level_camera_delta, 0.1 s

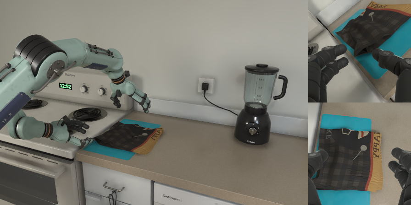R -99 387 1090, 25 83 49, 92 -6 -38, 129, tips 0 -77 176, 15 75 178, -15 75 178. L -306 503 1019, 64 41 65, 53 38 -76, 50, tips 0 37 176, 15 -35 178, -15 -36 178. Camera 569, 0 32 95, 100 -1 0

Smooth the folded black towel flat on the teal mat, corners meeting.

R500500500500500500501t500500500i500500500m500501500 L518483532494496507501t500500500i500500500m500500500
